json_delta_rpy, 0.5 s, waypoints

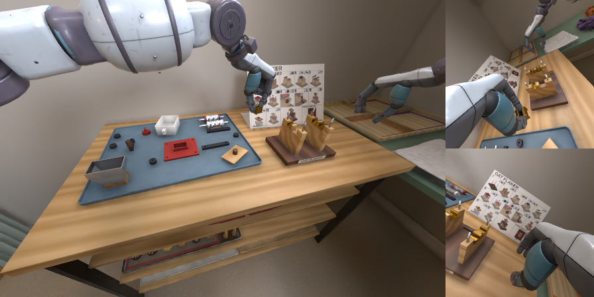R 705 -590 166, 10 4 -99, 99 10 10, 47, tips 21 25 153, 30 91 154, 6 92 154. L 741 -178 199, 3 -4 -100, -46 89 -5, 6, tips 22 -39 153, 24 -75 154, 9 -55 79. Camera 263 -9 401, 78 -8 -62, -11 -99 0

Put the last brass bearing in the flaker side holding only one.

{"right": {"position": {"x": 0.6, "y": -0.2, "z": -0.4}, "rotation": {"roll": 0.1, "pitch": 0.0, "yaw": 0.0}, "thumb": {"thumb_x": 0.2, "thumb_y": -0.7, "thumb_z": 0.1}, "middle": {"middle_x": 0.1, "middle_y": -0.7, "middle_z": -0.1}}, "left": {"position": {"x": -35.6, "y": -130.1, "z": -16.4}, "rotation": {"roll": -1.0, "pitch": -0.7, "yaw": -14.2}, "grip": 0.00, "thumb": {"thumb_x": 1.8, "thumb_y": -14.4, "thumb_z": -4.5}, "index": {"index_x": 1.9, "index_y": 13.7, "index_z": -4.6}, "middle": {"middle_x": 0.0, "middle_y": 0.0, "middle_z": 0.8}}}
